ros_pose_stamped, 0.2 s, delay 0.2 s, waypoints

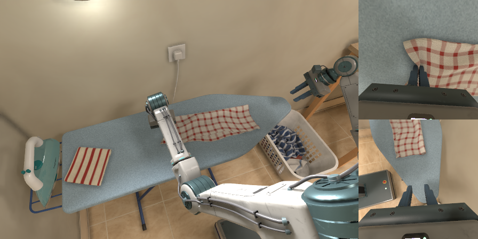R 529 -182 1005, 22 48 -85, 97 -19 14, 30. L 610 403 893, -1 -8 -100, -12 -99 8, 3. Camera 98 486 1714, 55 -16 -82, -31 -95 -2
right_pose: {position: {x: 0.5288, y: -0.1818, z: 1.0052}, orientation: {x: -0.732, y: -0.625, z: -0.247, w: 0.114}}
right_gripper: {position: 0.0298}
left_pose: {position: {x: 0.6105, y: 0.4026, z: 0.8931}, orientation: {x: 0.998, y: -0.058, z: 0.000, w: 0.039}}
left_gripper: {position: 0.0032}

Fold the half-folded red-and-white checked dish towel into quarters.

right_pose: {position: {x: 0.5287, y: -0.1814, z: 1.0051}, orientation: {x: -0.732, y: -0.625, z: -0.247, w: 0.114}}
left_pose: {position: {x: 0.6095, y: 0.3933, z: 0.8915}, orientation: {x: 0.998, y: -0.058, z: -0.002, w: 0.038}}
left_gripper: {position: 0.0051}
